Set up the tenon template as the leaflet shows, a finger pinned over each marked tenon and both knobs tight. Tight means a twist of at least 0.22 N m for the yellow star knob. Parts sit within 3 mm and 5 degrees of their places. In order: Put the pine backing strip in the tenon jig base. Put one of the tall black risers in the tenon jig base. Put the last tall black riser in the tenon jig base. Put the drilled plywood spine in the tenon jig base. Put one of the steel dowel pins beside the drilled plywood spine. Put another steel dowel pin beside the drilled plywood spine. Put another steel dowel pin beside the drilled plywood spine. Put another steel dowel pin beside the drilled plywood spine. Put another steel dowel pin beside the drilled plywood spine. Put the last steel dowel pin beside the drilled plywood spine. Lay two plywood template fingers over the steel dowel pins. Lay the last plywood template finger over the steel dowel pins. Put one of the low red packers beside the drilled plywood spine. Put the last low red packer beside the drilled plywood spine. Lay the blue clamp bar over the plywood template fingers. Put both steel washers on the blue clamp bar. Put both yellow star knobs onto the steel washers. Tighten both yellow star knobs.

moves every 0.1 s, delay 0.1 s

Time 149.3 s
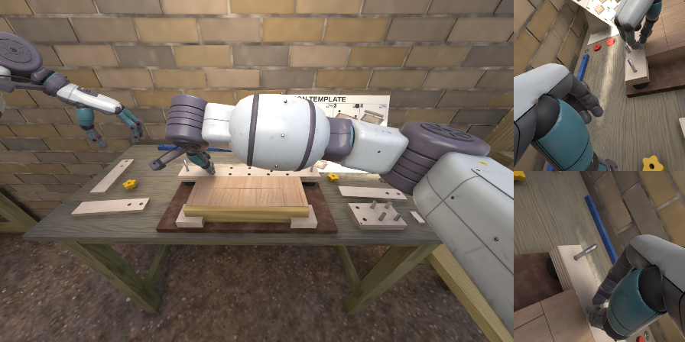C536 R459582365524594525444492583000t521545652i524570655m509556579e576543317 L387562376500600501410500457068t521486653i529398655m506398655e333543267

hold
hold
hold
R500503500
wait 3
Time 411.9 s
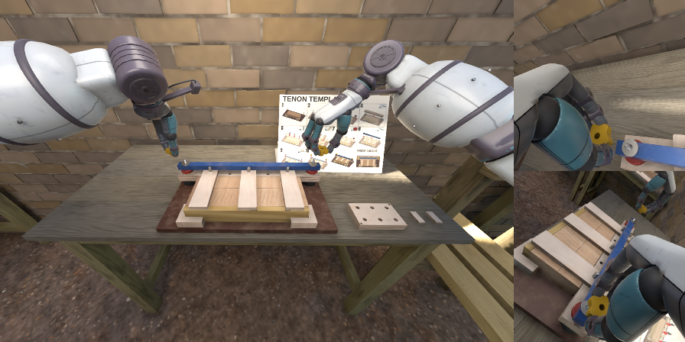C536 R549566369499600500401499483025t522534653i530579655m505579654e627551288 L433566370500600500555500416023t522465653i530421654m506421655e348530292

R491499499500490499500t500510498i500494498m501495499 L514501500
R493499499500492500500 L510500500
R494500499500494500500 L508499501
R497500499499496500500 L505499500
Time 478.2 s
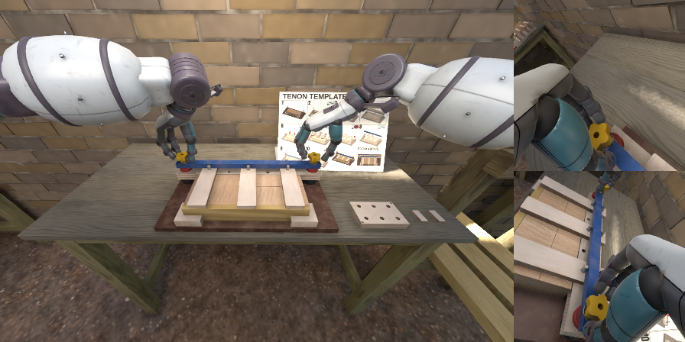C536 R545571368500600500404500527040t522528653i529589654m506587654e638534277 L438571370501600500591500458040t521473653i530415655m506411654e362514304

R500501500500500500500t500504500i500497500m500495500 Lt500496500i500503500m500504500
Rt500504500i500496500m500495500 Lt500496500i500500499m500504500
Rt499499500i500497500m500495500 Lt500496500i501500500m500504500
Ri500496501m500495500 Lt500496500i501500500m500504500
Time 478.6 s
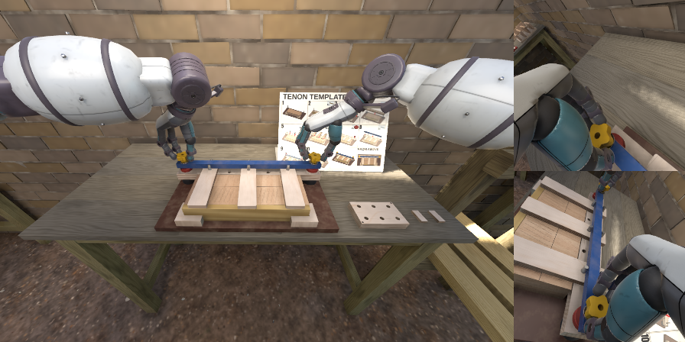C536 R545572368500600500404500527031t522531653i529585654m506581654e639534277 L438572370500600500591500458033t521469653i530416654m506416654e363515304

Ri500501500m500495500 Lt500496500i500499500m500499500
R500500500500502500500m500498500 L500500500500502500500t500501500i499501500m501500500
R501500500500509500500t500506499i500497499m500499499 L500500500500509500500t500495499i499504499m500502499
R501501500500518500500t501510498i500494499m500498499 L500501500500518500500t500490498i500508499m500504499
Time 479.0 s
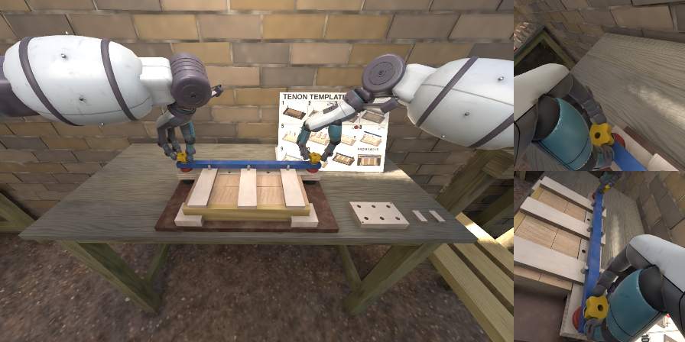C536 R545572368500600500404500529031t521529653i529585654m506577655e639534276 L438572370500600500590500455031t522468653i530416655m506416654e362515303

R500501499500529500500t501508498m500499499 L500501499500528500500t500491498i500506499
R499501499500536500500t501508499i500494499m500498499 L500501499500535500500t501491498i500506499m500504499
R499500499500538500500t501509499i500493499m500497499 L499501499500538499500t501490498i500507498m500504499
R499500500500538500500t502510498i500492498 L499501499500539499500t501489497m500505499
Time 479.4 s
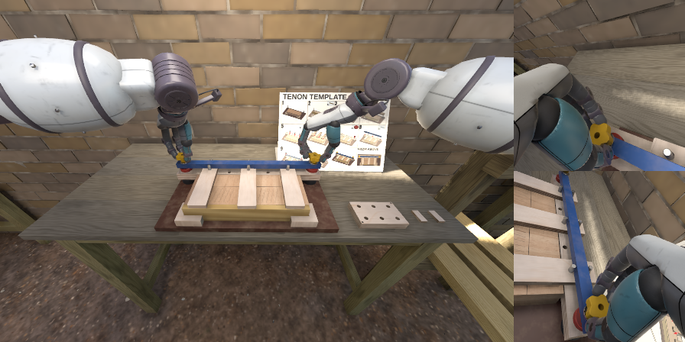C536 R545572368500600499425500566028t520532653i530583654m506578654e643530271 L438572370499600499564500423027t522465653i530418655m505418654e352518294

R498501500501539499500t503511498i500491498m500496499 L499501499501539499500t501488497i499508498
R498501500501539499500t503513497m500496498 L499501499501539499500i499508498
R498501500501539500500 L499501499500539498500t501487497i499509498m501504499
R498501501500539500500i499492498 L499501499500539498500
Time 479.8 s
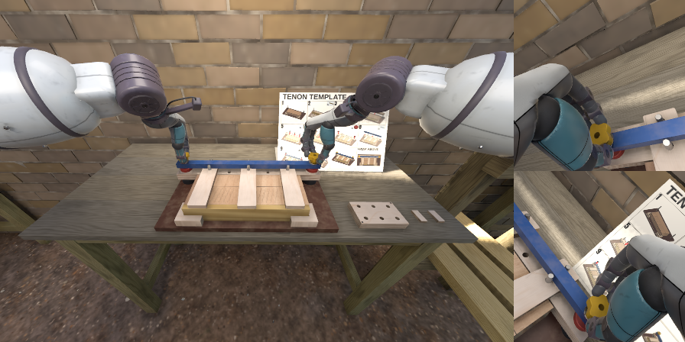C536 R545572368500600499471501596026t520533653i530582654m506577654e642525271 L438572369498600500514500401026t522465653i530419654m505419654e342525282

R498501501500539499500 L499501499500539498500
R498501501500539499500 L499501500500539498500
R498501501500539499500 L499502500499539499500
R498501501500539498500 L499502500499539499500
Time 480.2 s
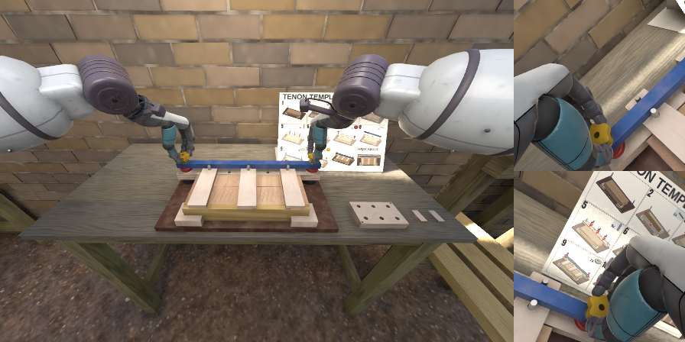C536 R545572369498600500526501597026t520533653i530582654m506577654e635523280 L438572369499600500459500409025t522465653i530419655m506419654e337529275

R498501502500538498500 L499501500499539499500
R498501502500538498500 L498501500499539498500
R499501502499539499500 L499502501499539499500
R499501502499537499500 L499502501499536499500
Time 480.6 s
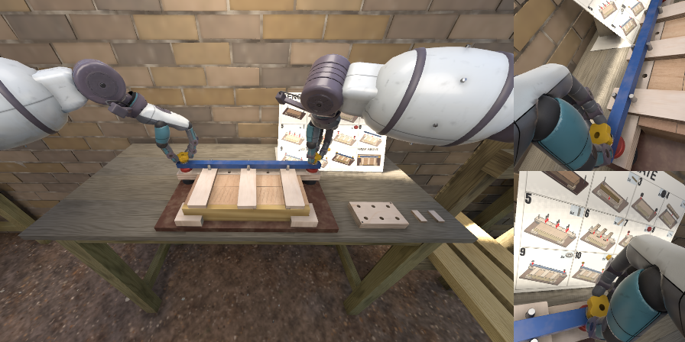C536 R545572369499600501572500569026t520533653i530582654m506577654e623523291 L438572369499600501417500444025t522464653i530419655m506419654e338531277

R499502502499531498500 L499501501499530499500
R498501501499522498500 L499502501499522500500
R498501501499512499500 L500502501499512500500
hold
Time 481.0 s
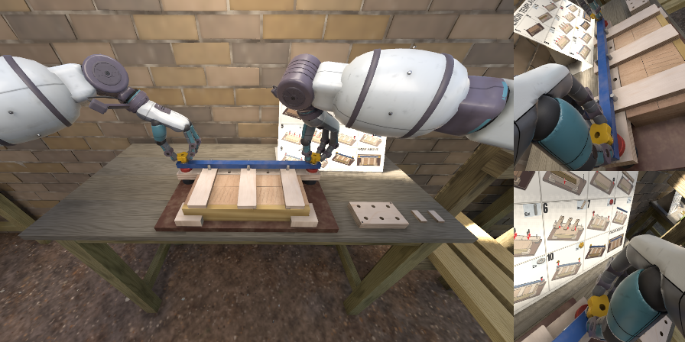C536 R545572369500600500593500536026t520534653i530582654m505578654e615522297 L437572369500600501402500480025t522465653i530419655m506419654e341532282

hold
R500500501500500500500
hold
hold
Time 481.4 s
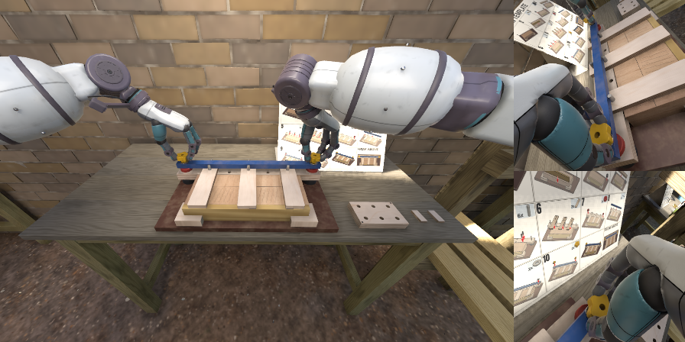C536 R545572369499600500594501534026t520534653i530582654m506578654e615522297 L437572370500600500402500481025t522465653i530419655m506419654e341532282

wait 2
Rt502506499i500496499m500498500 Lt500494499i500505499m500502499
Rt499500500i500499500m500499500 Lt501500500i500501500m500501500
Rt500499500i500501500m500501500 Lt500501500i500499500m500499500
R499501501
Rt501500500i500501500m500502500 Lt500501500i500499500m500498500
Rt501499500i500502500 Li500498500
Rt501495500i500505500m500506500 L500501500t500505500i500494500m500494500
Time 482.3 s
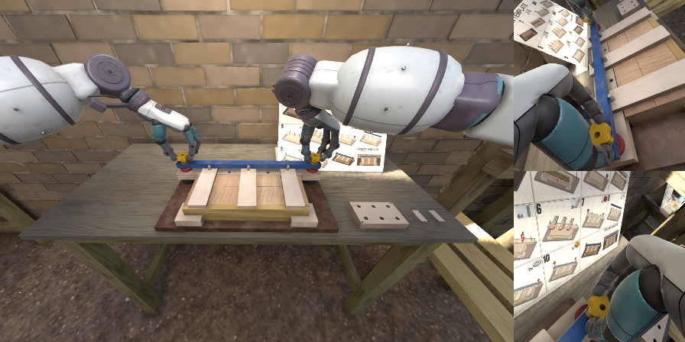C536 R545572369499600500594500534029t520532653i530583654m505580654e615522297 L437572370500600500402500481029t522467653i530417655m505417654e341532282

Rt501491500i500509500m501511500 Lt499510500i499490500m500490500
Rt500490500i500510500m501517500 Lt499511500i499488500m501488500
Rt500494500i500506500m501511500 Li500493500m500493500
Rm500504500 Li500498500
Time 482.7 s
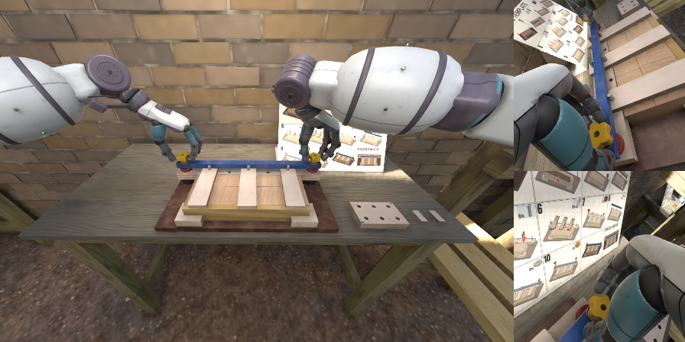C536 R545572369499600500594500534050t521523653i530593654m506593654e615522297 L437572369500600500402500481050t521476653i529406655m506406654e341532282

hold
R500500500500496500500e503494497 L500499500500496500500i500501500
R500499500500488499500e507489493 L501498500500489500500
R499498500500478500500e515490487 L501498499500478500500
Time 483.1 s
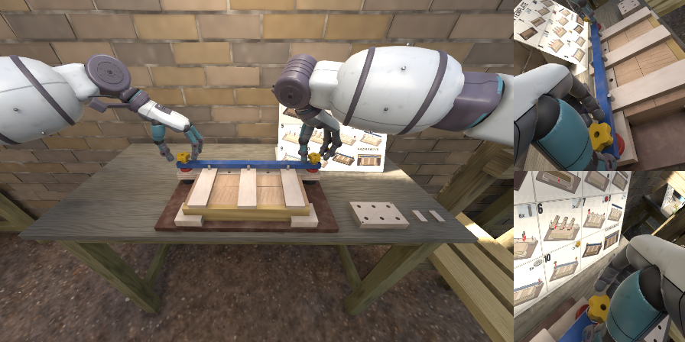C536 R545572369500600500592500538053t521521653i530594654m506595654e616520296 L438571369500600500403500477053t521478653i530405655m505405654e340532281

R499497499500468500500e524493480 L500498499500468500500
R500500498500462501500e531502475 L500500499500462500500
R501499499501460501500e533504472 L501499500501460500500
R501500499500460501500e534507470 L502501500501460500500
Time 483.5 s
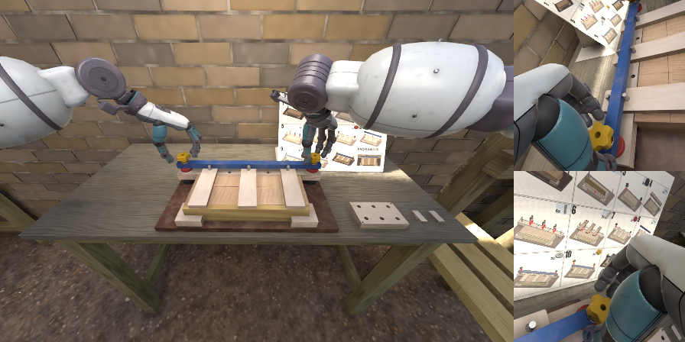C536 R545572369501600499566500575053t521521653i530594654m506595654e627519287 L438572370500600499423499436053t521479653i530405655m505405654e337531275

R501500500500459501500e532510470 L501501500501459500500
R500499500501458502500e531511469 L501500500501458500500
R501501499500458502500e528513471 L501501499501458501500
R501501499500457502500e524515474 L501500501500457501500e514498524
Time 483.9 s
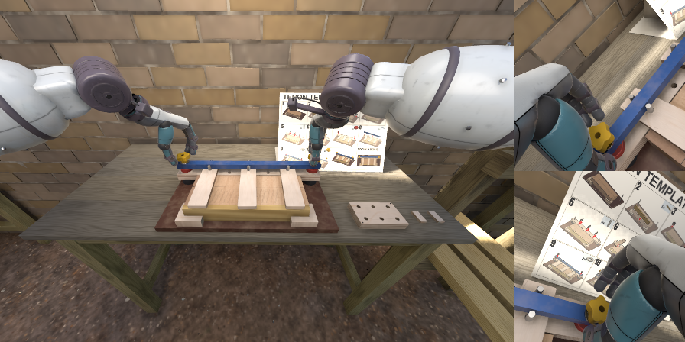C536 R545572369502600500513500599053t521521653i530594654m506595654e638523276 L438572369501600499472500404053t521479653i530405655m505405654e338529277

R501499500500457502500e519515479 L501499502500456501500e519495531
R502501500500458502500e514514484 L501501501500457501500
R502500500500460502500 L501500501500460502500
R501499500500461502500 L501500501500461502500
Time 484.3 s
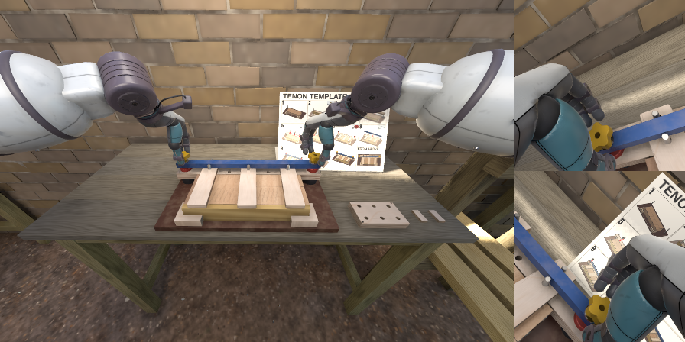C536 R545572368502600500454501589053t521521653i530594654m506595654e643528270 L438572369502600500532500405053t521479653i530405655m505405654e346526288

R501501500499461502500 L500502501499461502500
R501501501499461501500t501501500e497512506 L501501501499461502500i500501500e532487534
R501501501499464501500t501505500i500496500m500497500e490513514 L501501501499464502500t500496500i500505500m500504500e531475528
R500499501499468501500t500506500i500495500m500496500e487513517 L500499501499468502500t500495500i500506500m500505500e528469521
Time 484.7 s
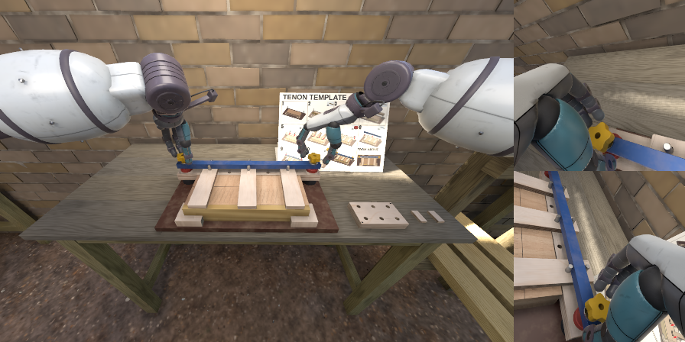C536 R545572368501600501414500551052t521522653i530594654m506594654e641533273 L439572370502600501577499436052t521479653i530406655m505405654e358521301

R500499500499478501500m500495500 L499499500499478502500i500506500m500505500e520477514
R499501500499490500500t500504500i500495500m500496500 L499500500499489502500t500496500i500506500m500505500e510488507
R499500500t500503500i500496500m500496500 Lt500497500i500506500m500505500
R499499500500500500500t500503500i500496500m500496500 Lt500497500i500506500m500505500
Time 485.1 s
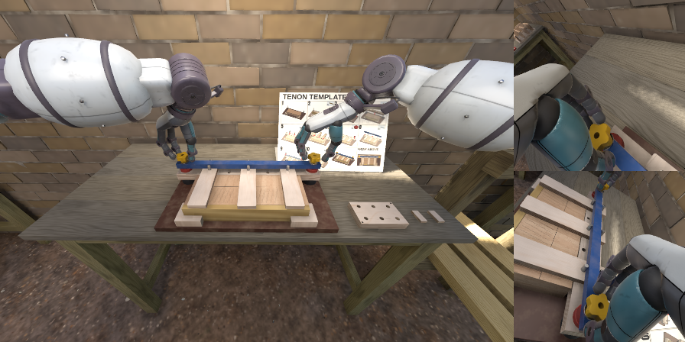C536 R545572368500600500404500527040t521528653i530588654m506589654e638536277 L438572370500600500591500458040t521473653i530414655m505412654e363515304

Rt500503500i500496500m500496500 Lt500496500i500506500m500505500
Rt500504500i500496500m500496500 Lt500496500i500501500m500505500
Rt500504500i500499500m500496500 Lt500496500m500505500
Rt500499500i500501500m500496500 Lt500496500m500505500
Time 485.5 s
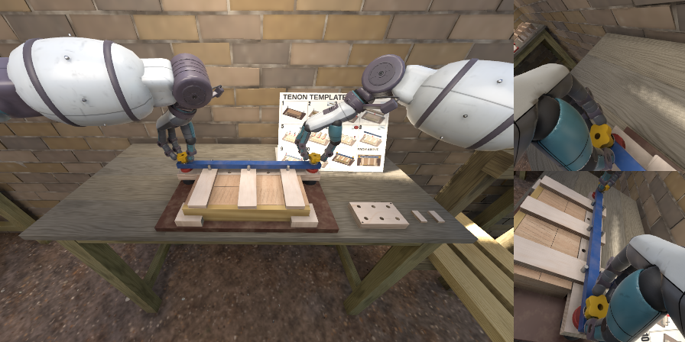C536 R545572368500600500404500527033t522531653i530584655m506584654e639536277 L438572370500600500591500458031t522469653i530417655m505418655e363515305

Rm500496500 Lt500496500m500505500
R500501500500503500500m500496500 L501500499500503500500t499500500m500506500
R500501500500510500500m500496500 L501501499500510499500t500501500m501507499
R500501500500519500500m500496500 L500501500500519499500m501508499
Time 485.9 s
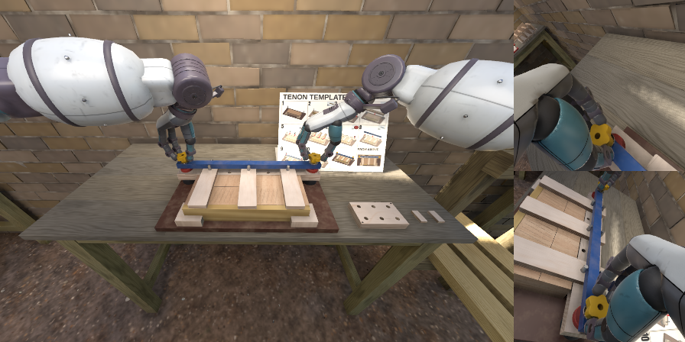C536 R545572368500600500405500531032t521530653i530585655m506579654e639535276 L438572370499600500589500455029t522467653i530417655m505420656e362515303

R500500499500529500500m500496500 L500501499500529500500m501508499
R500501499500535500500t500503500i500498500m500500499 L501501499500536500500m500508499
R500501499500538500500t501509499i500494499m500499499 L501500498500539499500m500509499
R499501500500539500500t502514497i500491498m500497498 L501501498500540499500m501510498
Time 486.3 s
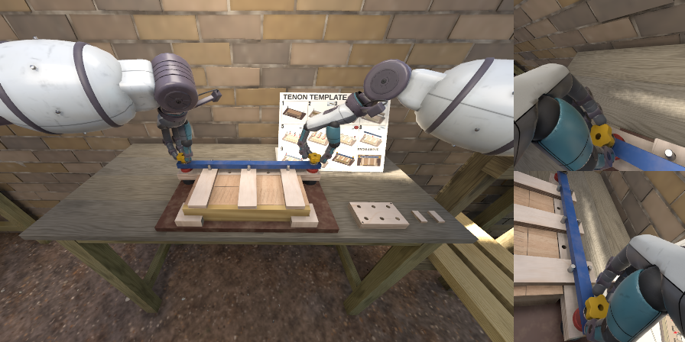C536 R545572368500600499426501567031t521530653i530585655m506578654e643531271 L438572370499600499563500422029t522469654i530417655m505422657e352519294

R499501500501539500500t502514497m500495499 L501501498500540498500m501511498
R499501500501539500500t502515497i499491498m500494499 L501502498500539498500m501512497
R499501500501539500500 L501502498500539498500m501512497
R499501500500539499500m500495498 L501501498500539498500t499493499i500505499m501508496
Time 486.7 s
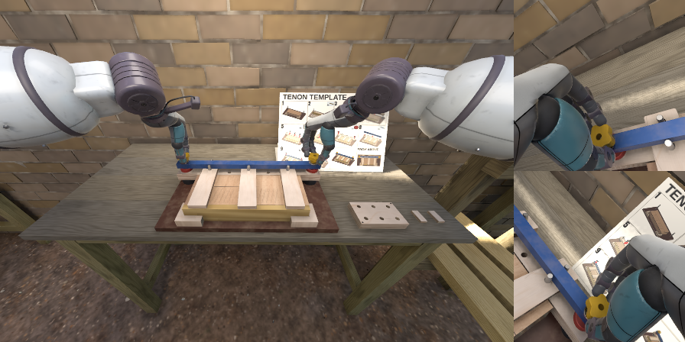C536 R545572369500600499472500596028t521532653i530584654m506577654e642528272 L438572370499600500513500401028t523469654i530417655m505424658e342525282

R498501500500539499500 L500502498500539498500t500488497i500508498m501509495
R498501501500539499500 L500502498500539498500t500483496i500510497m501511494
R498501501500539499500 L500501498500539498500
R498502501500539499500 L499501498499539499500m502512495
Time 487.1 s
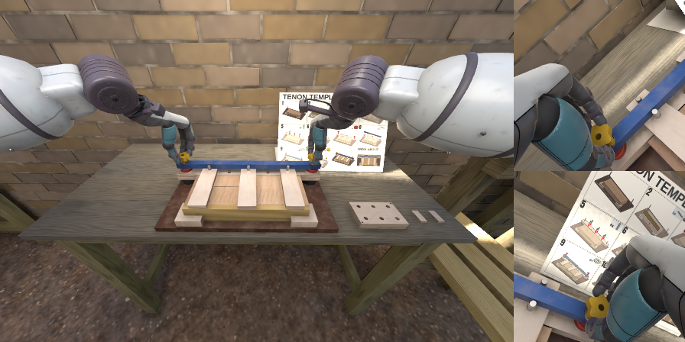C536 R545572369499600500527501596028t520532653i529583655m505577654e634525281 L438572370499600500458500409025t522467653i530420654m504424657e337529275

R498501501500539498500 L499501499499539499500
R499501501499539498500 L499501499499539499500
R499501501499539498500 L499502499499539499500
R498501502500536499500 L499502499499537499500
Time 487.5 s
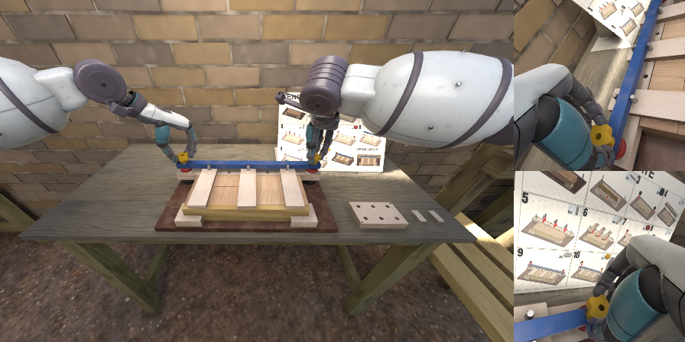C536 R545572369499600500574501567028t520532653i529583655m505577654e623525292 L438572370499600501417500445024t522467653i530420654m505424657e338531277

R498502502500530499500 L499502499499530499500
R499502502499521499500t505514497 L499502500499521500500
R499501501499511499500 L499502500499511500500
hold
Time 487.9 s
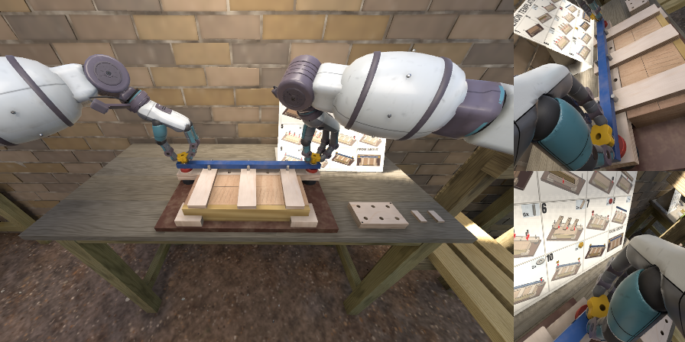C536 R545572369499600500593501536027t520532653i529583654m505577654e616523297 L438572370500600501402500480024t522467653i530420654m506424657e341533282

hold
R500500501500500500500 L500501501500500500500
hold
hold
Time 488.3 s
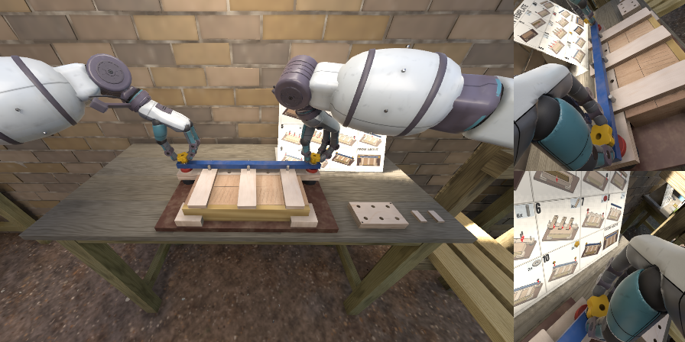C536 R546572369499600501594501534027t521533653i529583654m505577654e616523297 L438572370500600501402501481024t523467653i530420654m506424657e341533283

hold
Rt502513497 Lt501486497
Rt501506499i500496499m500498499 Lt500493499i500503499m500505498
Rt500499500i500501500m500501500 Lt499500500i500499500m500500501
Lt500501500m500499500
Ri500501500m500501500 Li500499500
Rt501500500i500501500m500501500 Lt500501500i500499500m500499499
Rt501499500i500502500m500502500 L500501500t500501500i500498500m500498500
Rt501495500i500505500m500506500 Lt499505499i500494500m501494499
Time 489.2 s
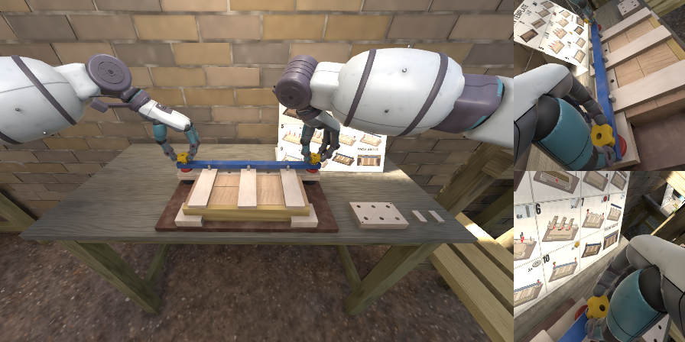C536 R545572369499600501594501534031t520531653i530585655m505579654e616523297 L438572370500600501402500481028t523469653i531418654m505423657e341533283

Rt501491500i500508500m501515500 Lt499509500i499489500m501490499
Rt501490500i500509500m501514500 L500500500t499510500i499487500m501483497
Rt500495500i500506500 Lt499508500m500486498
Ri500502500 Lt500503500i500497500m500492499
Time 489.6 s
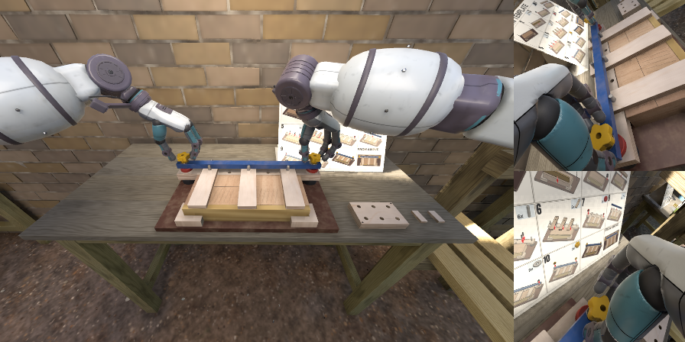C536 R545572369499600500594501534051t522522653i530593655m506593654e615523297 L438572370500600501402501481050t522478653i530406654m506409655e341533282

Li500501500m500499500
R499500500500495499500e503493497 L500500500499495500500t500498500
R498499500499487499500e507488493 L499500499499487500500
R498498500500477500500e515491487 L499500499499477500500
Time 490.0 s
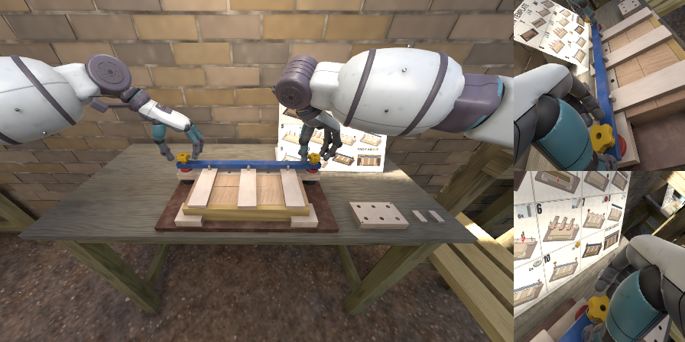C536 R545572369500600500592500539053t521521653i530594655m506594654e616520296 L438572370500600500403500476053t522479653i530405654m506405654e340532281

R499497499500468500500e526495479 L499499499500467500500
R501500498500462500500e532500474 L501500499501462500500
R501500499500460501500e535504471 L502500499501460500500
R501501499500459501500e534509470 L502500500501460500500
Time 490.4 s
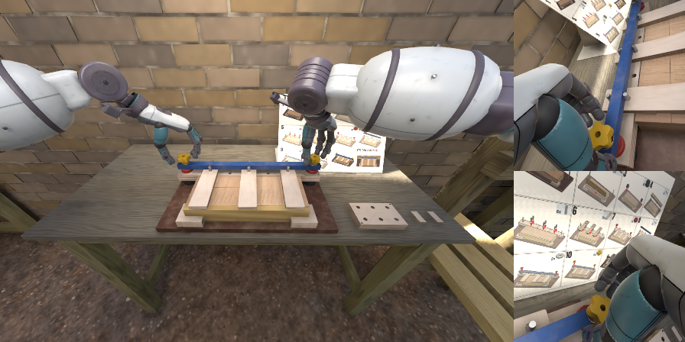C536 R545573369501600499565500576053t521521653i530594655m506594654e627521288 L438573370500600500424500435052t522478653i530406654m506406654e337532275

R501501499500459501500e534512469 L501501500500459500500
R500498500501458502500e530508469 L501497501501458500500
R501502498500458502500 L501502499501458501500
R501498500501457502500 L502497501501457501500e515495524
